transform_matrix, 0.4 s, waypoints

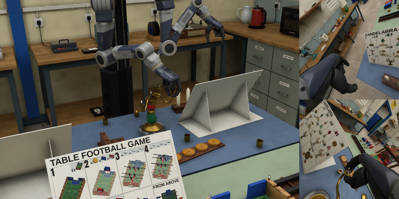R 420 -105 223, 5 4 -100, 93 36 6, 15, tips 15 31 124, 25 61 125, 6 60 125, -10 43 56, -22 42 51. L 303 400 367, 1 0 -100, -88 -47 0, 43, tips 15 -7 124, 15 -87 126, 6 -44 74, -10 -40 66, -21 -39 60. Base. Camera 1387 -1201 811, -66 64 -39, 71 71 -3
right matrix: -0.363 0.930 0.051 0.420 0.932 0.361 0.035 -0.105 0.014 0.061 -0.998 0.223; gripper: 0.015; thumb: 0.015 0.031 0.124; index: 0.025 0.061 0.125; middle: 0.006 0.060 0.125; ring: -0.010 0.043 0.056; little: -0.022 0.042 0.051
left matrix: 0.471 -0.882 0.005 0.303 -0.882 -0.471 -0.001 0.400 0.003 -0.004 -1.000 0.367; gripper: 0.043; thumb: 0.015 -0.007 0.124; index: 0.015 -0.087 0.126; middle: 0.006 -0.044 0.074; ring: -0.010 -0.040 0.066; little: -0.021 -0.039 0.060
base: 0.000 0.000 0.000

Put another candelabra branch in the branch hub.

right matrix: -0.355 0.933 0.051 0.420 0.935 0.354 0.034 -0.105 0.014 0.060 -0.998 0.221; gripper: 0.000; thumb: 0.017 0.056 0.114; index: 0.021 0.046 0.120; middle: 0.006 0.051 0.121; little: -0.021 0.041 0.051
left matrix: 0.471 -0.882 0.008 0.304 -0.882 -0.471 -0.003 0.400 0.006 -0.006 -1.000 0.367; gripper: 0.044
base: 0.001 0.000 0.000
